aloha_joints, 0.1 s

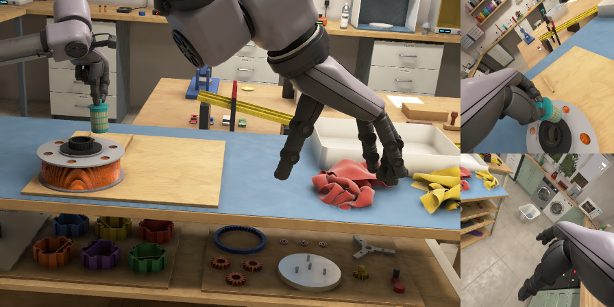R joints -44 117 120 18 -27 101, 487 -386 321, 0 0 -100, 100 0 0, 96, tips 15 -12 123, 26 105 124, 5 106 125, -16 106 122, -40 102 103. L joints -31 5 135 -30 -92 71, 240 379 196, 2 -2 -100, -31 -95 1, 9, tips 15 -35 124, 22 -59 125, 5 -58 125, -12 -43 56, -28 -40 50. Torso joints 801. Base. Camera 218 -948 557, 24 91 -35, 97 -23 6
[-0.548, 0.091, 2.354, -0.525, -1.598, 1.247, 0.09, 0.015, -0.035, 0.124, 0.022, -0.059, 0.125, 0.005, -0.058, 0.125, -0.012, -0.043, 0.056, -0.028, -0.040, 0.050, -0.762, 2.047, 2.101, 0.322, -0.476, 1.765, 1.00, 0.015, -0.012, 0.123, 0.026, 0.105, 0.124, 0.005, 0.106, 0.125, -0.016, 0.106, 0.122, -0.040, 0.102, 0.103, 0.801, 0.000, 0.000, 0.000]

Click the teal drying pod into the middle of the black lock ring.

[-0.637, -0.017, 2.395, -0.610, -1.543, 1.242, 0.00, 0.017, -0.056, 0.116, 0.021, -0.049, 0.121, 0.005, -0.045, 0.119, -0.012, -0.043, 0.056, -0.028, -0.040, 0.050, -0.763, 2.048, 2.101, 0.318, -0.476, 1.769, 1.00, 0.015, -0.012, 0.123, 0.026, 0.105, 0.124, 0.005, 0.106, 0.125, -0.016, 0.106, 0.122, -0.040, 0.102, 0.103, 0.801, 0.000, 0.000, 0.000]
